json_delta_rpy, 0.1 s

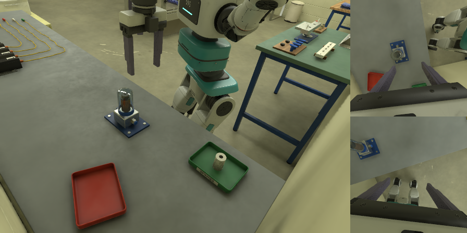R 372 -12 1103, 0 0 -100, 0 -100 0, 128. L 421 304 1083, -1 0 -100, -93 -36 1, 90. Base. Camera 589 918 1417, -33 -69 -64, -93 36 10

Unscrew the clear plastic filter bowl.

{"left": {"position": {"x": 12.8, "y": -2.5, "z": -10.5}, "rotation": {"roll": 0.3, "pitch": 0.1, "yaw": -10.8}}}
